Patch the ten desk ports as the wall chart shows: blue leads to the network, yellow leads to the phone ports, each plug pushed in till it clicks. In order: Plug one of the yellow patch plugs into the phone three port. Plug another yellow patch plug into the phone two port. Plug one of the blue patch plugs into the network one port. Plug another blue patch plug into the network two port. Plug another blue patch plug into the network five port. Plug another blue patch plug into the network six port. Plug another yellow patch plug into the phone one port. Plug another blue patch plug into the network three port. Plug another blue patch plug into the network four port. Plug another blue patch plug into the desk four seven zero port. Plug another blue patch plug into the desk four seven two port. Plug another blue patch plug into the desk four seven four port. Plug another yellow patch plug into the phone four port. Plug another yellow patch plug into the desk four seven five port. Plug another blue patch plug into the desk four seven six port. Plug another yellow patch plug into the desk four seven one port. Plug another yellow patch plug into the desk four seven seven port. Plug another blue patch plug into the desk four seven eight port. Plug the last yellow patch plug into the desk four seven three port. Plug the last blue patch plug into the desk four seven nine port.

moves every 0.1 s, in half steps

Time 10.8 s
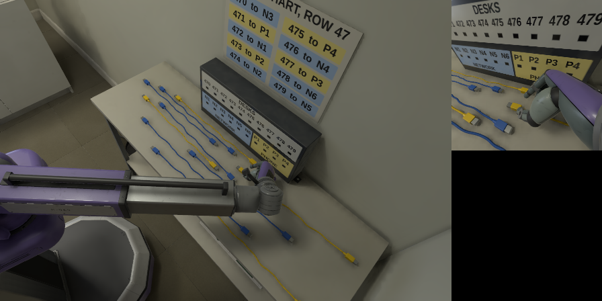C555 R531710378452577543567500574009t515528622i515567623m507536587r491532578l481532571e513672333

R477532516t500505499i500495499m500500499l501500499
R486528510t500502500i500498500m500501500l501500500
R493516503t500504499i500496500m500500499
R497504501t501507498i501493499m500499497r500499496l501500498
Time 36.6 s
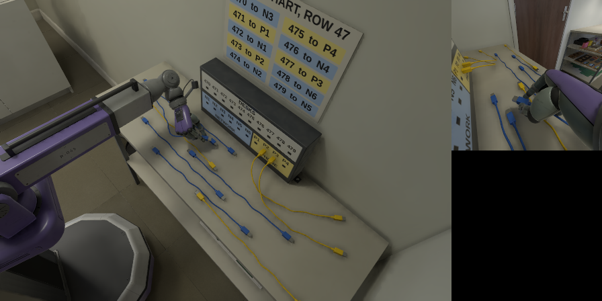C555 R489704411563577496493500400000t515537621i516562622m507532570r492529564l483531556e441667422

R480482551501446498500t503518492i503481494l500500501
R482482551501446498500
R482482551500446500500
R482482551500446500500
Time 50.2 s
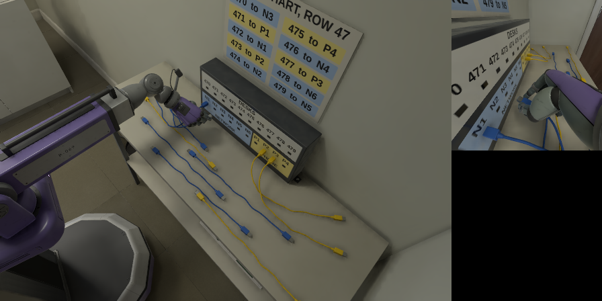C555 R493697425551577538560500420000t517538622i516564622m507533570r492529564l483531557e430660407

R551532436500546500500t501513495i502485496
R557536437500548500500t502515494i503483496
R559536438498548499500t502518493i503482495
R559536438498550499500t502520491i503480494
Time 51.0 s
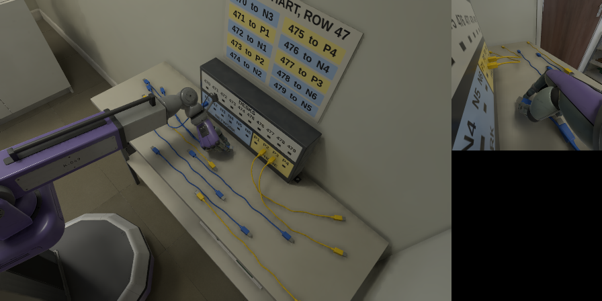C555 R512711403564576506509500400000t517538622i516563622m507533570r492529564l483531557e455673411

R504532493t501513495i502487497
R499518497500502500500t500508497i501492498
R498506499
hold
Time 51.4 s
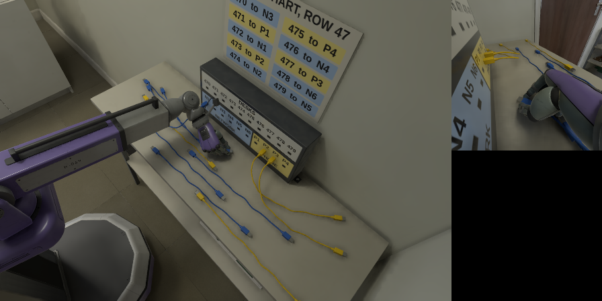C555 R513716403564576504507500400000t517538622i516564622m507533570r492529564l483531557e457676412

hold
hold
Rt501507498i501492499
Rt500503499i500497499
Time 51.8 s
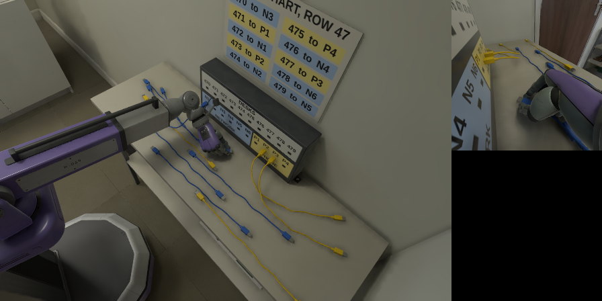C555 R513716403564576504507500400000t517538622i515564622m507533570r492529564l483531557e457676412

R501498498t500499500i500500499r500500501l499500500
Ri500501500r500500501l499500500
Rr500500499l501500500
Rt500499500i500501500r500500499l501500500
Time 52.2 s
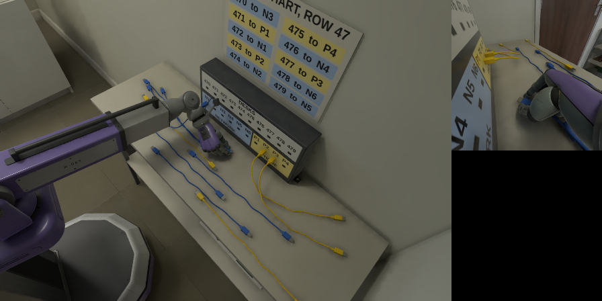C555 R513716403564577504507500400000t516536622i515565623m507533570r492529564l482531556e457676412

Rt500498500i500503500
Rt500497500i500504500
Ri500503500
Rt500495500i500502500m500502505r499501506l500501504
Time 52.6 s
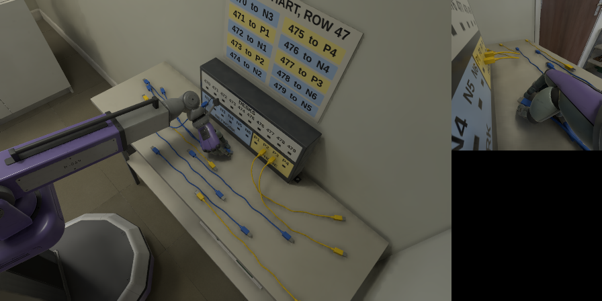C555 R513716403564576504507500400003t516533622i515568623m507533570r492529564l483530556e457676412

Rt499494500i500502500m500501510l500500505
Rm500500510l500501509
Rt499497500i499500500m499502509r500501508l500500505
Rr500501507l500501508
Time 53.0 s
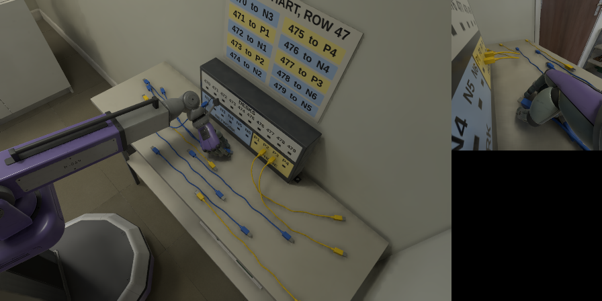C555 R513716403564576504507500400010t515528622i515570623m507534582r492530574l482531564e457676412

Ri500498500m499502504l500501506
Rm500501503r500501503l500501505
hold
R498496499t500501500i500501500m500501502l500501502
R497472498t500502500i500501500
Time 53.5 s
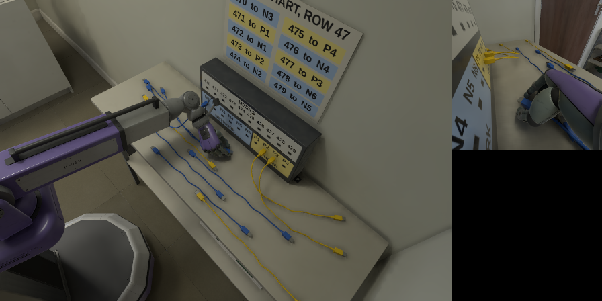C555 R513716403564576504507500400010t515527622i515568623m506536585r492531578l482532570e457676412

R493446500t500506498i500495499m500499500r500500498l500500499
R477452499t499500500i500499500m500500501r499500500l500500501
R461478497t500501499l500500501
R466496496t501505499i501497500m500499498r500499498l501500499
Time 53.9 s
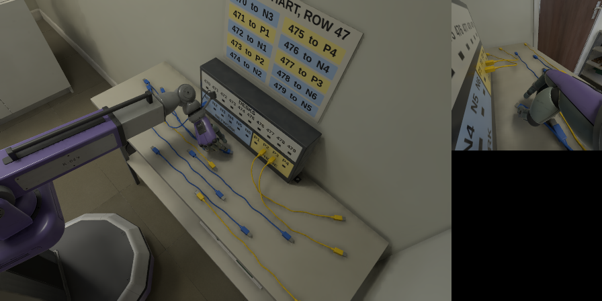C555 R509708403564577504507500400007t515530621i515567623m506536587r491531578l482532570e453670412

R485498497t501511497i501490498m500498496r500499496l502499496
Rt500497501i500502500m500500501r500500499l501500501
Ri499504501m500501502r500501501l500501502
Rl500501502
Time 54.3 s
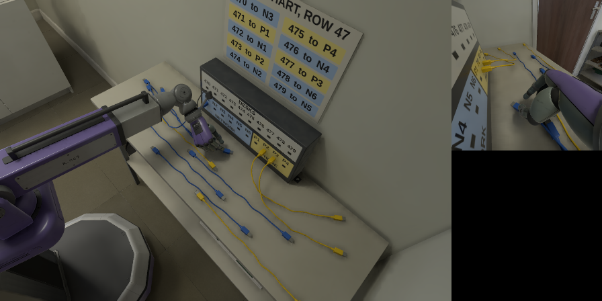C555 R507708403564576504507500400004t515532621i516566623m506536586r491531578l482532569e451670411

R497498491500506500500l500501501
R493496481500512500500
R493496478500514500500
R493496481500512500500
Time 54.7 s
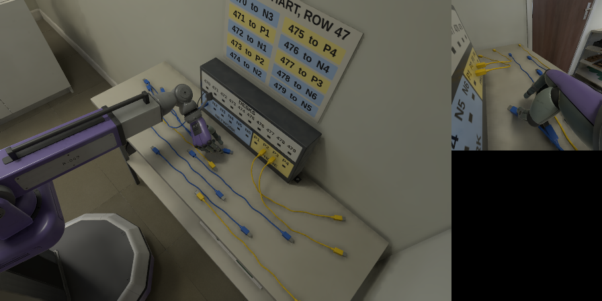C555 R506708400564576501501500400008t515529622i515567623m506536587r491532578l482532570e452669411

R496498488
R499498494
hold
hold
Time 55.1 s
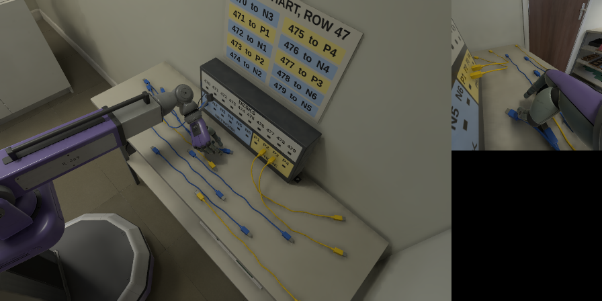C555 R506707398564576498497500400008t515529622i515567623m506536587r491532578l482532570e452669411

R503496478
R505496460500498500500
R506496456
R505496465500498500500
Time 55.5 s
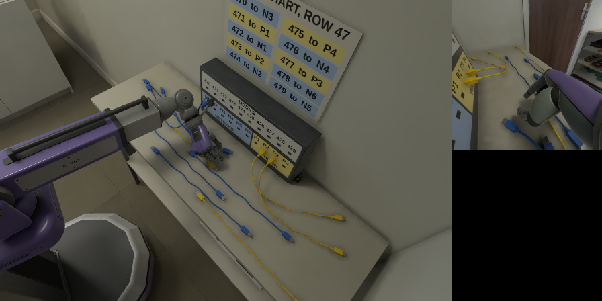C555 R507707392564577499498500400008t515529622i515567623m506536587r491532578l482532570e452669405

R503496478
hold
R499498497
hold
R500500500
R506504516500498500500
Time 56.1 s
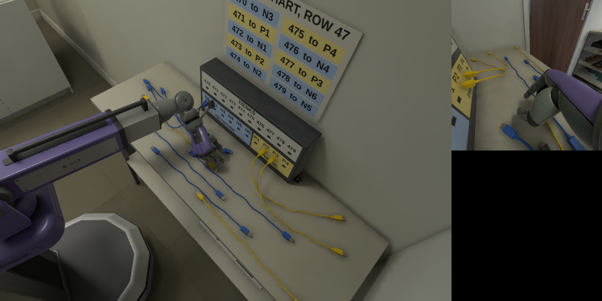C555 R507707390564577499499500400008t515529622i515567623m506536587r491532578l482532570e452669403

R512510532500496500500
R516516545500494500500
R515520546502494501500
R510524536
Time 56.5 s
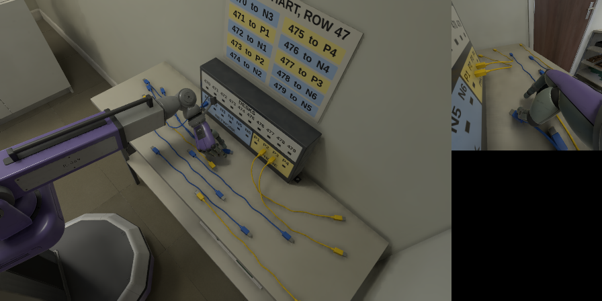C555 R510710398564577501502500400008t515529622i515567623m506536587r491532578l482532570e455671410

R507528522500498500500t500501500i500498500
R503528514
R500522507
R499512502
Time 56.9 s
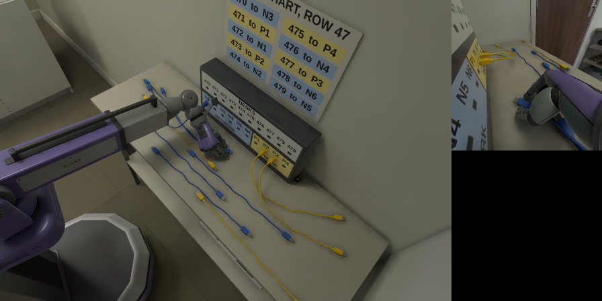C555 R511716402564577501503499400007t515529622i515565623m506536587r491532578l482532570e456676413

R498504499
hold
Rt499503500i500497499
Rt499504500i501495499
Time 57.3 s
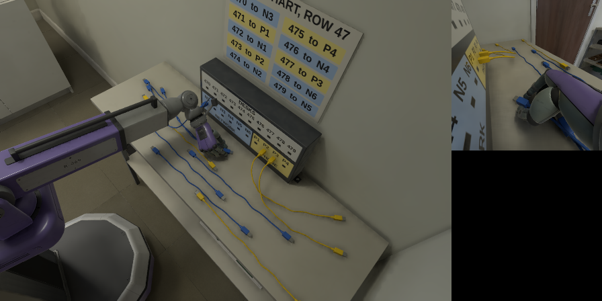C555 R511717402564577502503499400004t516531622i516563622m506536587r491532578l482532570e456677413

Rt499505500i500498500
Rt499505500i499502501
Rt499500500i499506501
Rt500507497i501497499m500500499r500499498l501500500
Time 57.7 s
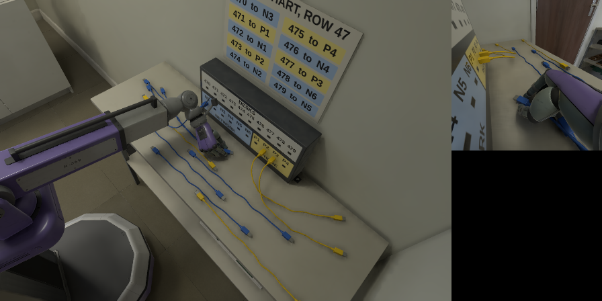C555 R511717402564577502503499400002t516534622i515566623m506536587r491532578l482532570e456677413

Rt501517493i502485496m500498496r500499496l501499496
Rt502522491i504478494m500498496l502499496
Rt501513496i502487497m500498496r500499496l502499496
Rt501507498i501492498m500498496r500499496l502500496
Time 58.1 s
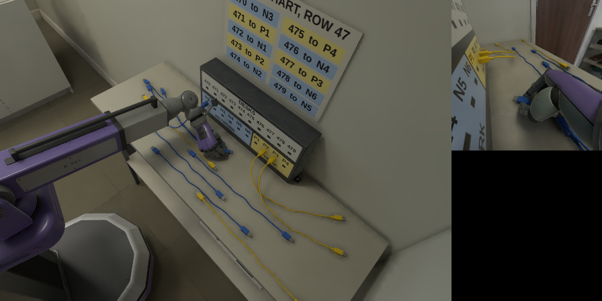C555 R511717402564577501503499400000t515538621i517563622m506534582r492531574l483531565e456677413

Ri500492498m500498496r500499496l501499496
Rm500499496r500499496l501499496
Rm500499496r500499496l500499496
Rm501499496r500499496
Rt502507498m501499496r500499496l500500498
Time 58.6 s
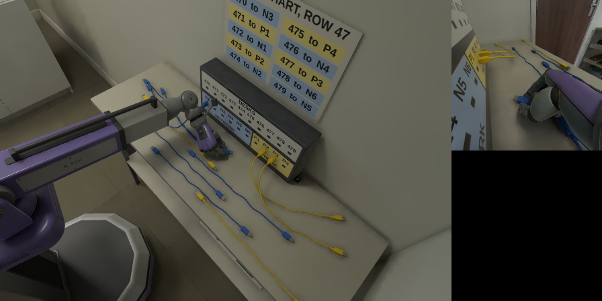C555 R511717402564577501503499400000t515538621i516564622m507532576r492529569l483530559e456677413

R497486505m500499496r500499496l500501498
R488462514
R471454531500496500500m500500497r500500496
R451464554500490500500
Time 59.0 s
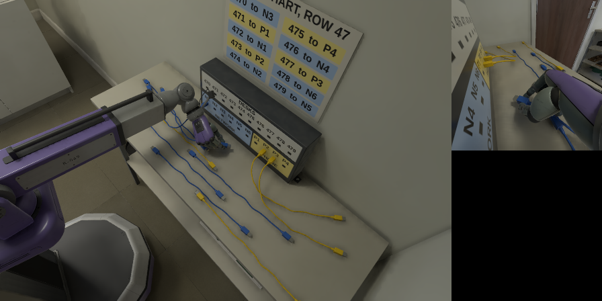C555 R506710407564577503505499400000t516537621i516564622m507532573r492528565l483531557e453672416

R443472563500478500500t501509497i501489498m500500497
R449466557500464500500t502512495i502487497m500501498r500501498
R459460547502452501500t502514494i502485496
R463460540502448501500t503516493i503483495
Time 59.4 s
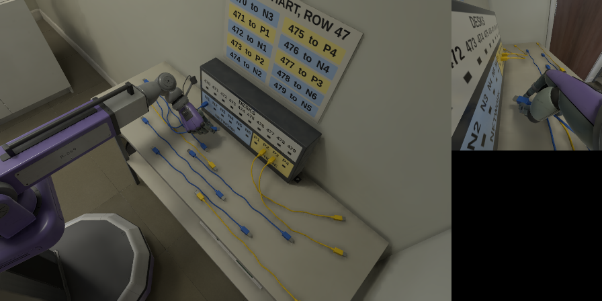C555 R496703420560577520532499405000t516538621i516563622m507533570r492529564l483531557e439666418

R466462535501448498500t503517493i503481495
R469462535501448498500t503518492i503480494
R475470534500450500500
R485482536502458501500
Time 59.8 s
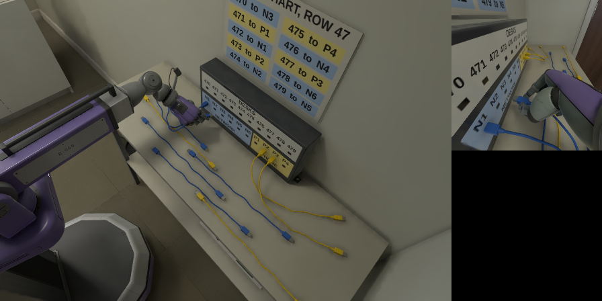C555 R490696429550577539563499422000t516538621i516562622m507533570r492529564l483531557e429660410

R499500533503470499500
R511518527503484499500
R514522515t502515494i502484496m500500499l501500500
R508512506t502513495i502487497
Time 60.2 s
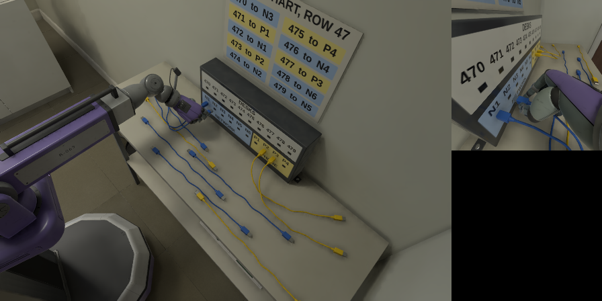C555 R491700434546577545570500429000t516538621i516562622m507533570r492529564l483531556e430662410

R503502499500500500500t502511496i502488497r500500498
Rt502508497i501494498
hold
Ri501492498
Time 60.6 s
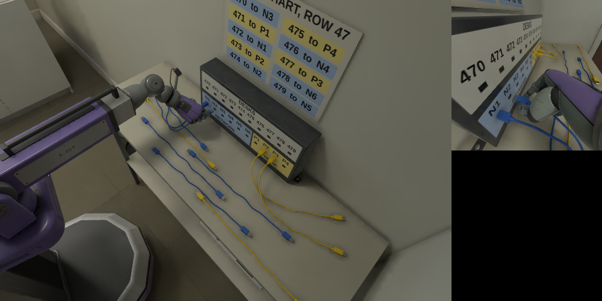C555 R491700434546577545570500429000t516538621i516564622m507533570r492529564l483531556e430663410

Rt501507498
hold
R503498499497500501500
R508498503496498499500
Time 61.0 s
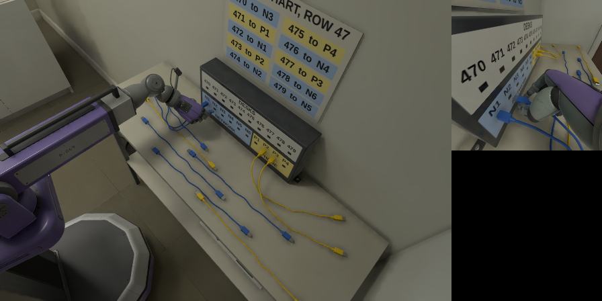C555 R492700434545578544571499429000t516537622i516564622m507533570r492529564l483531556e430663411

R511500505496498499500
R511500505
R508498506
R507496507
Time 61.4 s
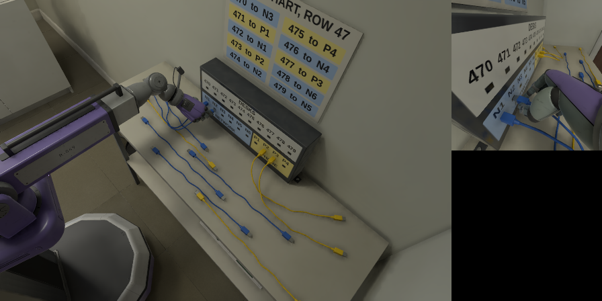C555 R494700436545578543571498430000t516537622i516564622m507533570r492529564l483531556e432663413

Rt501508497
R503500502t502510496i501489498
Rt502513495i502487497
Rt503514494i503484496
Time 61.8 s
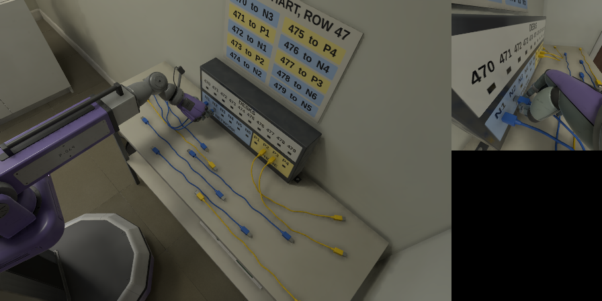C555 R494700436545578543571498430000t516538621i516563622m507533570r492529564l483531556e433663413

Rt503517492i503481494
R503498502t503518491i503481494
R504498505
R504500505t503518492
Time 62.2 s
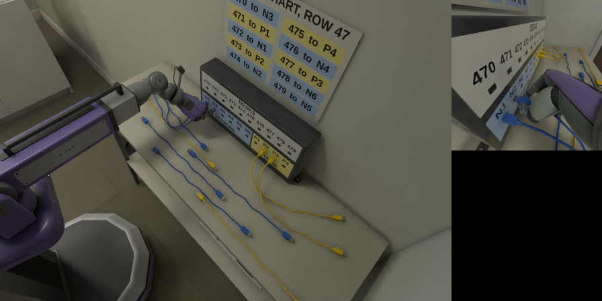C555 R494699437545578543571498429000t516538621i516563622m507533570r492529564l483531556e433662414

hold
hold
R505500503
hold
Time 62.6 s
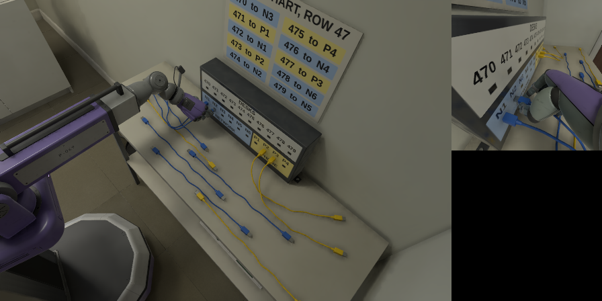C555 R494699437545578543571498429000t516538621i516563622m507533570r492529564l483531556e433662414

R499500497
R493502493
R489498488
R486492485t501513495i502486497
